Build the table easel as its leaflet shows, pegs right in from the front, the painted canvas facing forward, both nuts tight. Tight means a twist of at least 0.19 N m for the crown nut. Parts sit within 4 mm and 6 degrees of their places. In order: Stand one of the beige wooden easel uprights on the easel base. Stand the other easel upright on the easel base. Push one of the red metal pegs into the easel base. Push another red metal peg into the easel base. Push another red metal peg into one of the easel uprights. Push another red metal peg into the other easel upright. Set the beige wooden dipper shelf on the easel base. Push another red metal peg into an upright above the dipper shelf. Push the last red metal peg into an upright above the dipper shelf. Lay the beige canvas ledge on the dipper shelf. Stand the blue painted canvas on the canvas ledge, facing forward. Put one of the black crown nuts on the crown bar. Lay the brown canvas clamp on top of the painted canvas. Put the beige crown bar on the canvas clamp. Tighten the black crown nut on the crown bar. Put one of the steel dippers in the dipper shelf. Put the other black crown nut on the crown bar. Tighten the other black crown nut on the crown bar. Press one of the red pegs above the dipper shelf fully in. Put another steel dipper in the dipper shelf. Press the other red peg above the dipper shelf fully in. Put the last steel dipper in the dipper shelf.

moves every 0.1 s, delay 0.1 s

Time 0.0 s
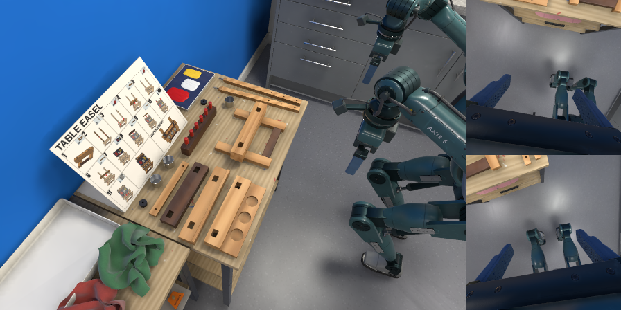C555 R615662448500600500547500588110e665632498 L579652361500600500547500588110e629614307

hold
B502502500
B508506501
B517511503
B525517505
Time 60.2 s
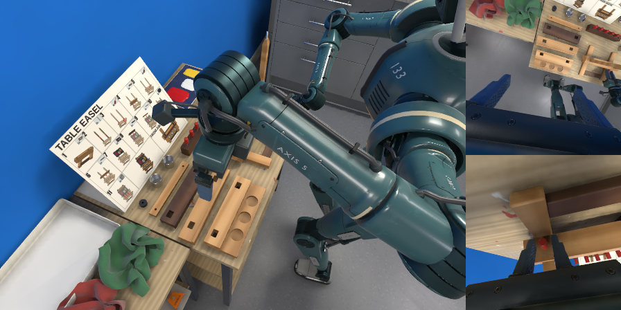C555 R537721452436572527462501408028e599654501 L496615324492599514535490593110e561582278

L477537475512500507500e503543480
L476544483511502507500e499547484
L474549494510504507500
L473551507509507507500e488550496
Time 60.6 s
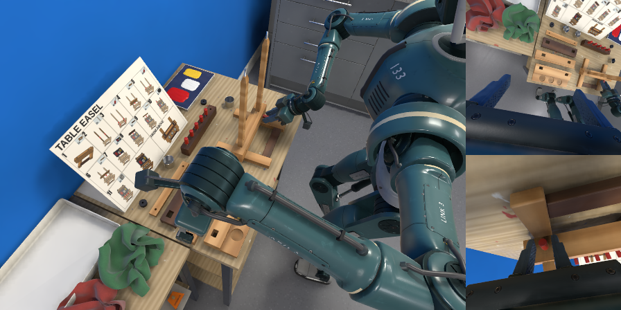C555 R537721451436572527462501408028e599654501 L484634313481593533538476589110e562606269

L473552520508510508500e483549503
Re500499500 L474549533507512508500e479546509
L475544546506514509500e475541515
L475538560504516511500e470536522
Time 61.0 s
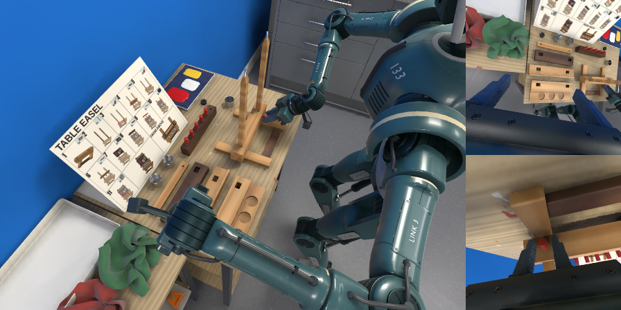C555 R537720452436572527462501408028e599654501 L473655323478586547554471579110e552626272

L479533565502517512500e470530526
L483523565501517512500e472521527
L488516564500517512500e473515528
L491509561500516512500e475510527
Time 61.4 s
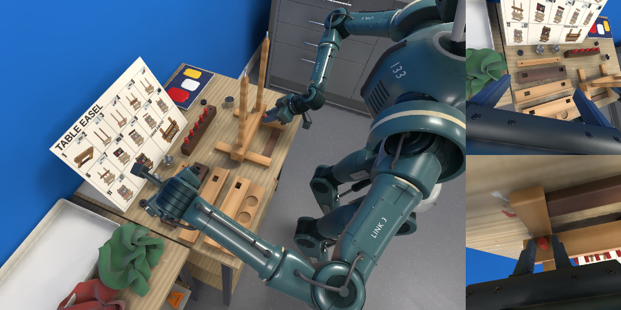C555 R537721451436572527462501408028e599654501 L465667348477581555575478563110e542635281

L494505555499514512500e479506525
L496502547499512510500e482503522
L498500538499510508500e486500518
L499500527499508507500e490500513
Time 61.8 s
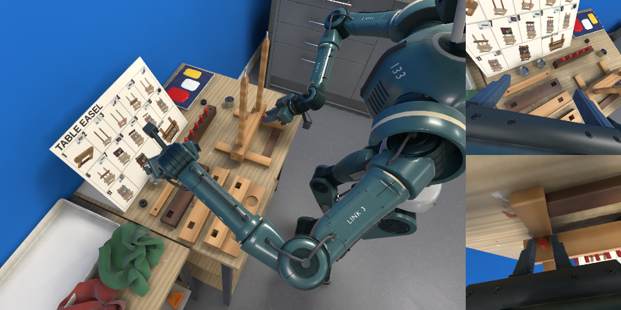C555 R537721452436572527462501408028e599654501 L462670372477577559589493545110e532638292

L500499517499505504500e495499508
L501500507500502502500
hold
hold
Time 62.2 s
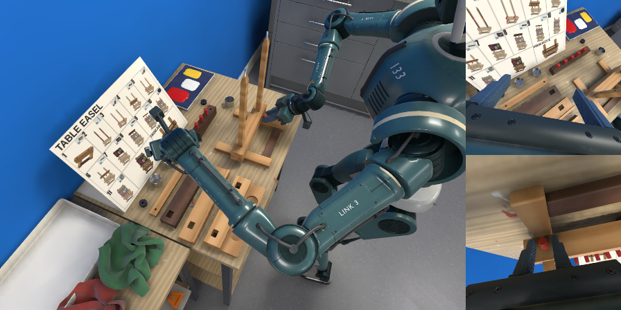C555 R537720452436572527462501408028e599654501 L462670381476577560593500537110e529638297

hold
R503497498 L500502503500500500489
R506494497 L500504506500501500478
R511490498499501500500 L501509511501503500500
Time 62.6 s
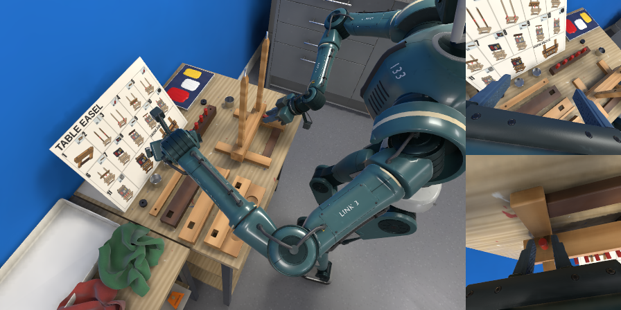C555 R538720451436572527462501408028e599654501 L462670381476576560593500537110e529638297

R515486501497503500500 L502513515502505500475
R516482506494505499500 L502515518502505500500
R516480512491507498500 L501516520502505501482
R515480517489510498500 L501517520501506501500
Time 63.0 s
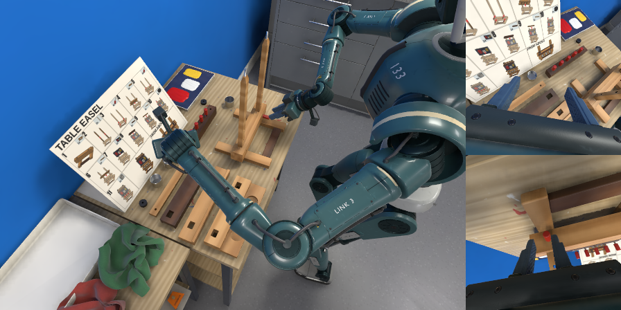C555 R543714452438574526458497409028e602652505 L463675387480575563595499532077e528641301

R514480520488511498500 L501516520501506500486
R513480522487511497500 L502516520502506500500
R513482522486511497500 L503516520502505501486
R508484521487512498500 L503516520502505501500
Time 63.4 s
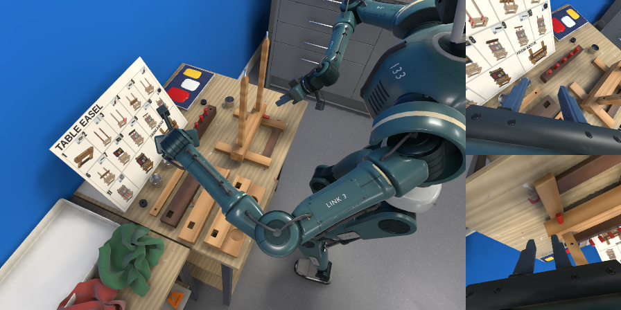C555 R550705460444580521445483418028e614645513 L463682396485573566597499523054e526646308

R502487519487512498500 L502515521502506500486
R494492517487511497500 L501516521502506500500
R488495517487511497500 L501516520502505501493
R486496516487511497500 L501516519502505501500
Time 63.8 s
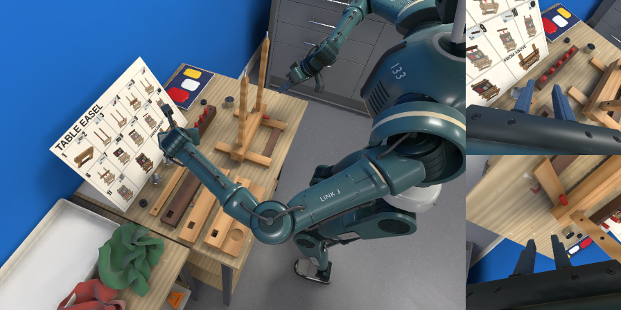C555 R551700468451586514431471434028e625638518 L464689405490571570599499514032e524650316

R485496517487511498500 L501515518501505500500
R485496517487511498500 L501514515501503500500
R485495517487512497500 L501514512
R484495516487512497500e499493501 L501514508500501501500
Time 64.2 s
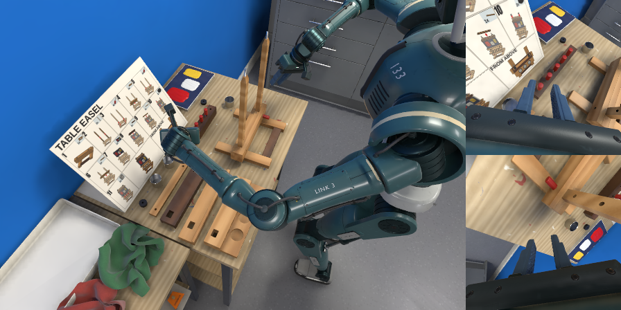C555 R544698475455589504420462454028e627635519 L464696413495570572600499508028e524653324

R483495516487511498500e498494501 L500514507
R484495516487511498500e498496501 L500514505500500500500
R485496515486511498500 L500514504
R483496511486511498500 L499509503
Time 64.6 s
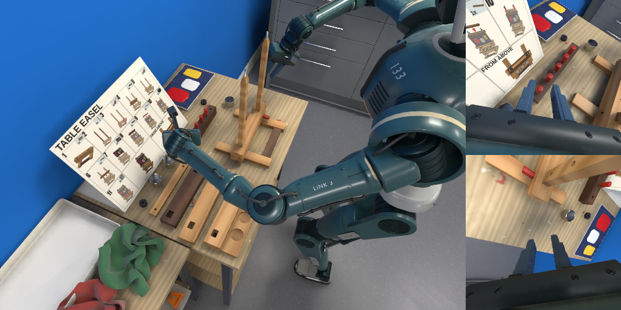C555 R537696482459591494412459476028e626633519 L465702416495570572600500507028e524656328

R482498507487511498500 L500506503
R479499501487511497500
R477500497487512497500
R475501494487512498500
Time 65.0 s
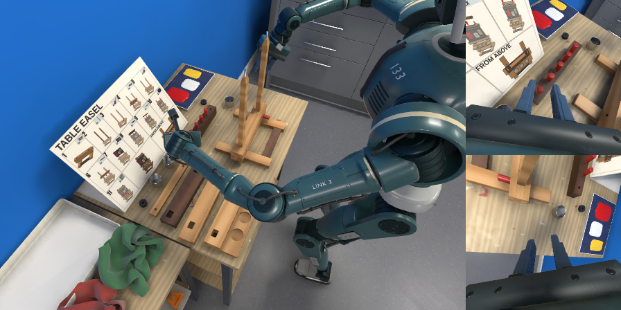C555 R529695485460590482409460500028e622634518 L465705417495569572600500507028e525657330

R474502494487511498500
R475502494487511498500
R475502493487511498500
R475501492487512498500
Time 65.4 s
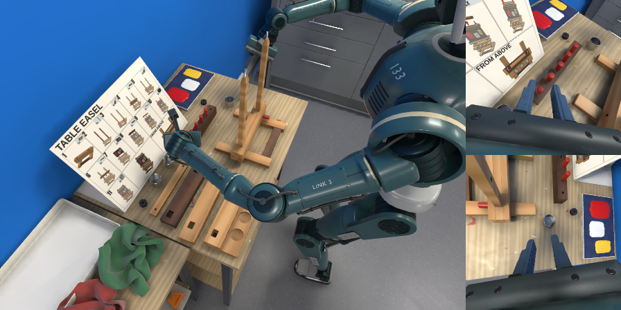C555 R518695483459587471409465524028e613638515 L465705417495570572600500507028e525657330

R475500492487512498500
R475501492487511498500
R474502490487511497500
R473503485488511498500
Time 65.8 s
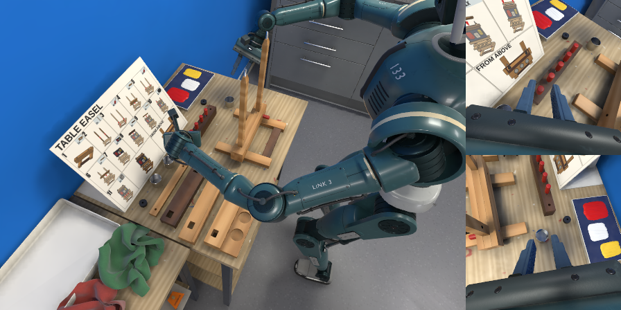C555 R506696479456581460415477547028e603643509 L465705417495570572600500507028e525657330

R472504478489510498500e477506484
R471507471490509498500e475506480
R469508466490509499500e473509476
R469510463490508499500
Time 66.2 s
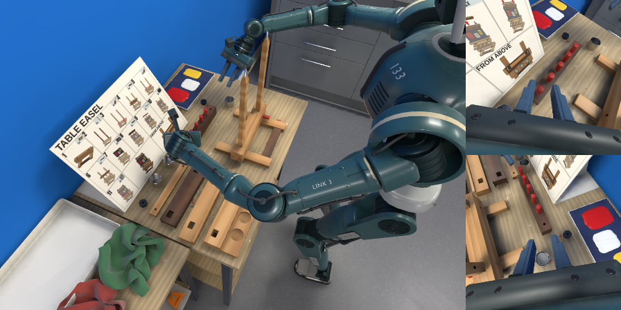C555 R493698468453575454422490562028e592646500 L464705417495570572600500507028e525657330

R470511464491508499500
R476511471494506499500
R483512479496504499500
R491510489 L500500500
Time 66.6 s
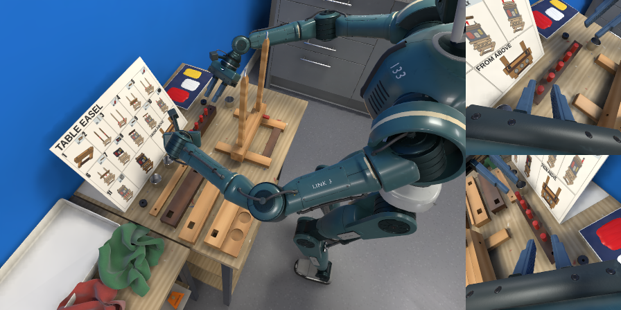C555 R483702455450570450428498570028e584650491 L464705417495570572600500507028e525657330

R496507495
hold
R500501500
hold
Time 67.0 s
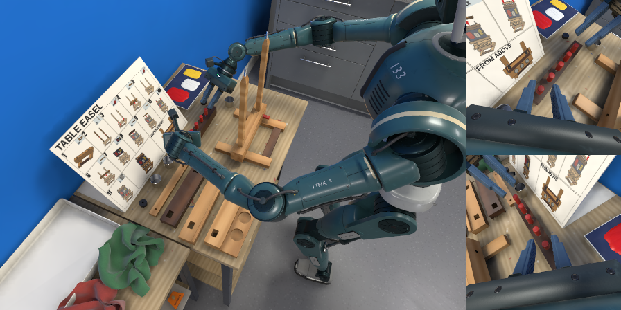C555 R480705452449570450430500571028e581651486 L464705417495570572600500507028e525657330

hold
R499503499 L500503501
R499507499 L500508501
R498512498499501500500 L499513503
R497515498 L498516504
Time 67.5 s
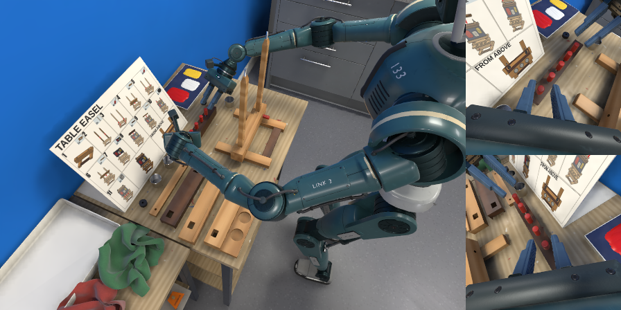C555 R480707452449570450429500571028e581652485 L464706417495569572600500507028e525657331

R497515497 L499515505
R497512498 L500513503
R499509498 L500509502
R500506499 L499505502
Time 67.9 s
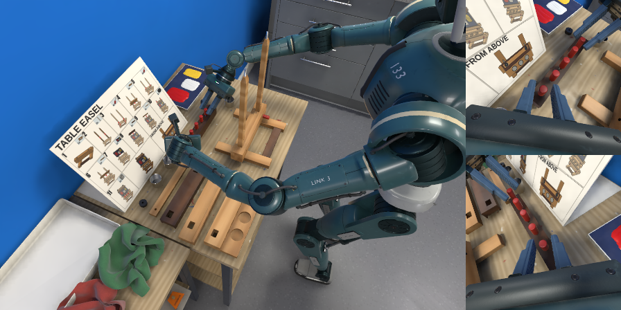C555 R479713451449569449430500572028e579655481 L464713419495569572600500507028e526659335

R500503500
hold
L500500499
R500500500500500500472 L500500499500500500472
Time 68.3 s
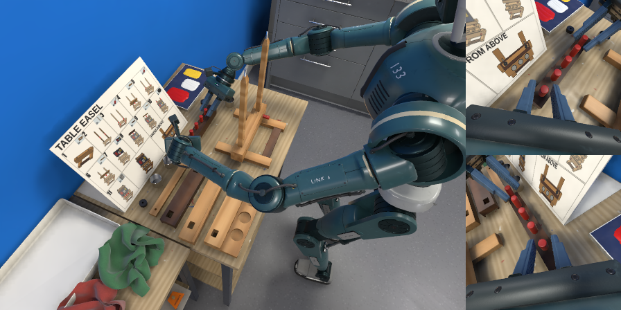C555 R479715451449569450430500572028e579655480 L464714419495569572600500507028e526660337

hold
hold
hold
hold
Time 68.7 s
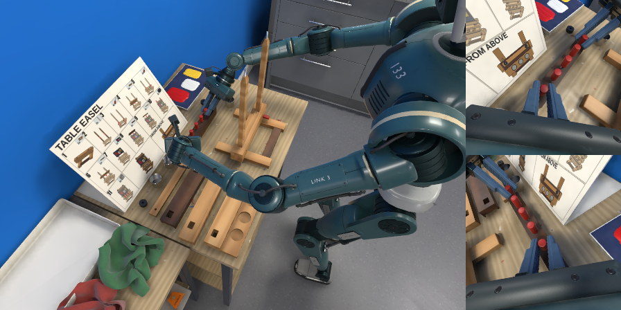C555 R479715451449569450430500572014e579656480 L464714419495569572600500507013e526660336

hold
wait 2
R500496500 L500497500
R500491500 L500492500
R500484500 L500484500e496492491
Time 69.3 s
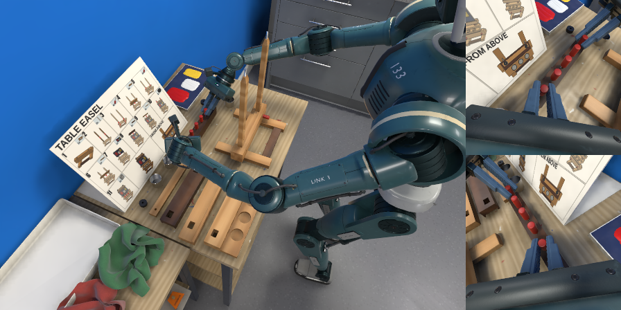C555 R479714451449569449430500572012e579655480 L464714419495569572600500507013e526660336

R501479501e503488515 L501479499
R503475505501499500500 L501475498499501501500
R506474510502498501500 L501473495498503502500
R512478520505496501500 L502476490496506505500
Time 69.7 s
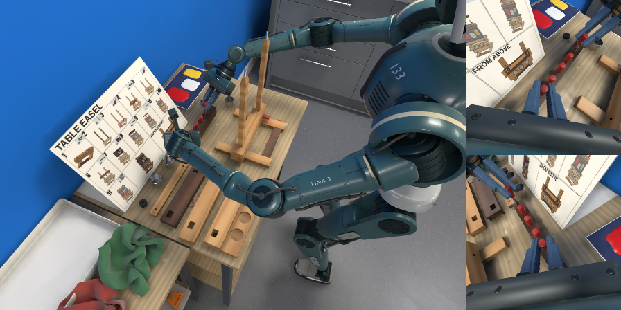C555 R479706451449570450430500571013e580651486 L464705419495570571600501507013e524656332

R518482529507494501500 L504481486495508508500
R523485539508492501500 L505485482493510510500
R526487544509491502500 L506485480492512510500
R527489544510491502500e523487525 L509487480492512511500
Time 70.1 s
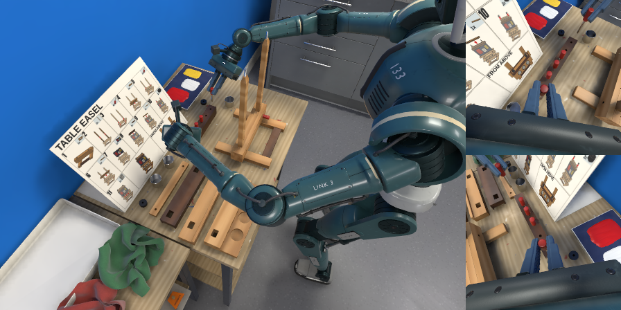C555 R486697463451573453425492565013e587646496 L465696413494575566599512495013e523652324

R527491541511491502500e523486523 L512491480492512511500
R527493534511490502500 L516495481492512511500
R528495525512490502500 L519498482492512511500
R528496514513489502500 L521500482492512511500
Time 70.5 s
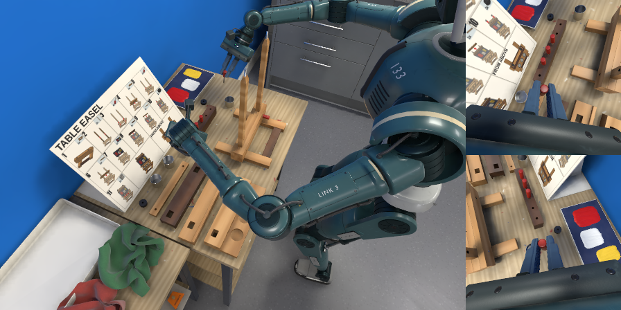C555 R500693482455580459416478549013e600640508 L472692403492582557592528473013e524647313

R529498506513489502500 L521500482492512511500
R529500503513488502500 L521500482492512511500
R530501503513488502500 L522500482491512511500e506490480
R530500503513488502500 L522500483491512511500e506489481
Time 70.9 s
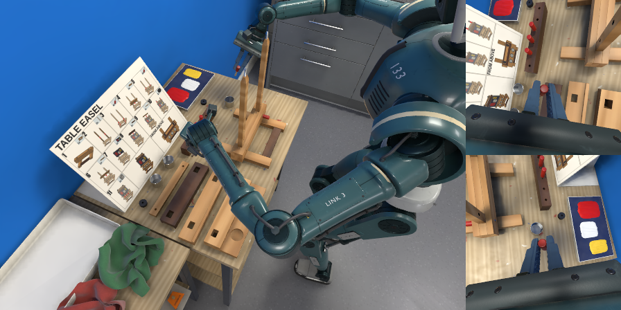C555 R512692485458585468410467529013e611637514 L481692396487587548580538453013e527644303

R530500503514489502500 L522500484492512511500
R529500502514489503500 L521501486492512510500
R528499502513488503500 L521502489492512511500
R526500500513488502500e519491506 L521503494492512511500
